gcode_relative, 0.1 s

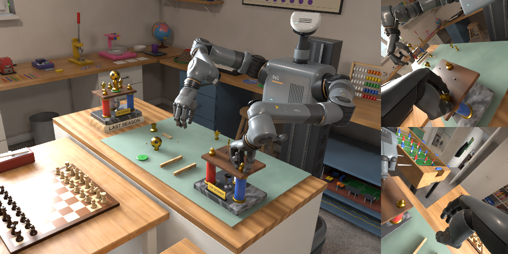R 655 -109 252, 0 0 -100, 97 25 0, 30, tips 17 24 124, 26 70 124, 6 70 124, -13 40 67. L 647 176 174, 0 -3 -100, 33 94 -3, 17, tips 18 -29 123, 25 -63 124, 6 -62 125, -14 -43 57. Base. Camera 1521 832 799, -63 -66 -40, -73 68 2

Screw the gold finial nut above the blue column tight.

T1 G91 G1 X0.0 Y0.0 Z0.0 A0.0 B0.0 C0.0 S29.5
T2 G91 G1 X0.0 Y0.0 Z0.0 A-0.1 B-0.1 C-2.4 S2.6
T2 M100 (thumb) 1.0 8.2 2.4
T2 M100 (index) 0.5 -4.3 1.5
T2 M100 (middle) 0.0 -4.1 1.8
